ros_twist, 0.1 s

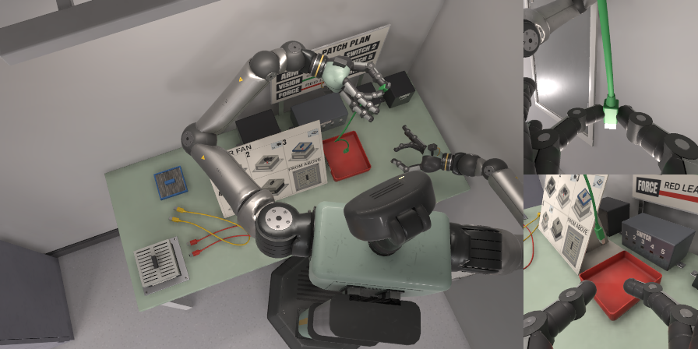R 460 -149 191, 20 92 -33, 98 -21 1, 26, tips 0 -23 144, 23 99 133, 0 20 146, -23 103 129. L 448 13 643, -24 -96 -11, 97 -25 1, 9, tips 0 14 145, 23 -78 146, 0 -13 146, -23 -77 146. Base. Camera -150 218 1620, 33 6 -94, 10 -99 -3

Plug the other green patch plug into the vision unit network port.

right_twist: {linear: {x: -0.025, y: 0.102, z: -0.021}, angular: {x: 0.06, y: -0.13, z: -0.64}}
right_gripper: {position: 0.021}
right_thumb: {thumb_x: 0.000, thumb_y: 0.000, thumb_z: 0.000}
right_index: {index_x: 0.000, index_y: 0.000, index_z: 0.000}
right_middle: {middle_x: 0.000, middle_y: 0.013, middle_z: 0.013}
right_ring: {ring_x: 0.000, ring_y: 0.000, ring_z: 0.000}
left_twist: {linear: {x: -0.005, y: -0.001, z: 0.001}, angular: {x: 0.00, y: 0.00, z: 0.00}}
left_gripper: {position: 0.000}
left_thumb: {thumb_x: 0.000, thumb_y: 0.000, thumb_z: 0.000}
left_index: {index_x: 0.000, index_y: 0.000, index_z: 0.000}
left_middle: {middle_x: 0.000, middle_y: 0.000, middle_z: 0.000}
left_ring: {ring_x: 0.000, ring_y: 0.000, ring_z: 0.000}
cmd_vel: {linear: {x: 0.000, y: 0.000}, angular: {z: 0.00}}
